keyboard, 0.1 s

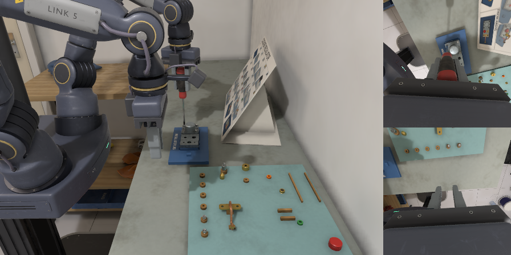R -80 303 487, 0 100 0, -1 0 -100, 24. L -42 318 878, 0 100 0, 92 0 -40, 29. Base. Camera 1350, -2 47 88, 100 4 0

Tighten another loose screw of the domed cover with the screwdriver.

L> a1 e12 x28
